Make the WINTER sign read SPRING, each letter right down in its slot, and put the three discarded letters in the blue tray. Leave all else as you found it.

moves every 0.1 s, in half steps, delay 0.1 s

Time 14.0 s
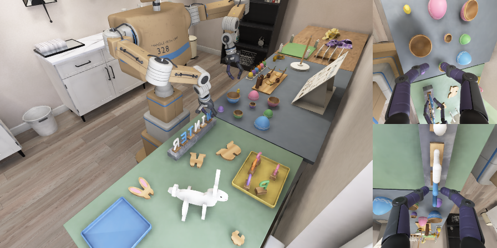C542 R527679468522594526423500564023t500480646i500519647e469589425 L571651525526594478572466440023t500520646i500480647e576563582

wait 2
Rt500505500i500495500
hold
Rt500505500i500495500
Rt500505500i500495500
Rt500505500i500495500
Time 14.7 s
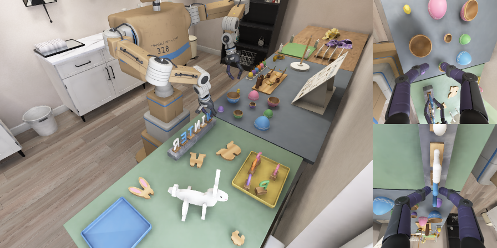C542 R527679468522594526423500564013t500485646i500515647e468589425 L571651525526594478572466440023t500520646i500480647e576563582

Rt500505500i500495500
Rt500505500i500498500
Rt500503499i500495498
Rt500504497i500492496
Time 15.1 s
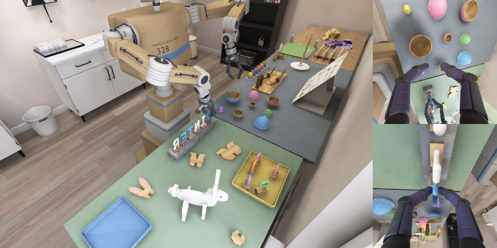C542 R527679468522594526423500564007t500489647i500513647e468589425 L571651525526594478572466440023t500520646i500480646e576563582

Ri500491496
R497490501t500506498i500490497
R497476501t500507498i500492497
R497456501e499468494
